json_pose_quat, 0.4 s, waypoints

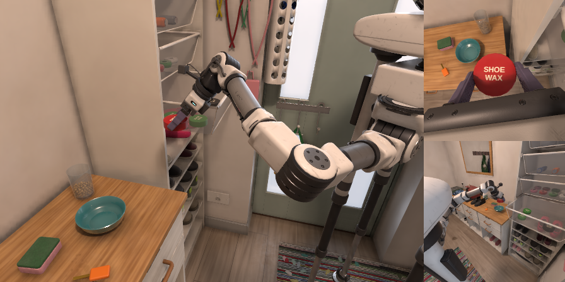R 692 -404 309, 51 -41 -76, -62 -78 0, 74. Camera 968 304 650, -43 -76 -48, -87 49 1
{"arm": {"position": [0.692, -0.404, 0.309], "rotation": [0.115, 0.885, -0.309, 0.329], "gripper": 0.074}}

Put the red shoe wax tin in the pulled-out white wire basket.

{"arm": {"position": [0.586, -0.484, 0.374], "rotation": [0.134, 0.865, -0.362, 0.321], "gripper": 0.064}}
